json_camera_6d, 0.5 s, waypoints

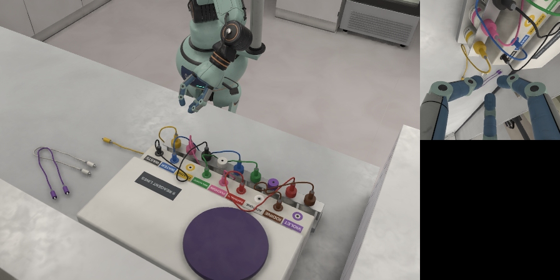R -64 -106 1252, -56 78 27, -42 1 -91, 24, tips 0 -20 146, 17 10 147, -17 10 147. Base. Camera 1027, 1 -71 -70
{"arm": {"position": [-0.064, -0.106, 1.252], "rotation": [0.710, 0.625, -0.323, -0.424, 0.013, -0.906], "gripper": 0.024, "thumb": [0.000, -0.020, 0.146], "index": [0.017, 0.010, 0.147], "middle": [-0.017, 0.010, 0.147]}, "base": [0.000, 0.000, 0.000]}

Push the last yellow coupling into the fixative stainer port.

{"arm": {"position": [-0.083, -0.132, 1.250], "rotation": [0.808, 0.545, 0.222, 0.014, 0.358, -0.933], "gripper": 0.024, "thumb": [0.000, -0.020, 0.146], "index": [0.017, 0.010, 0.147], "middle": [-0.017, 0.010, 0.147]}, "base": [0.000, 0.000, 0.000]}
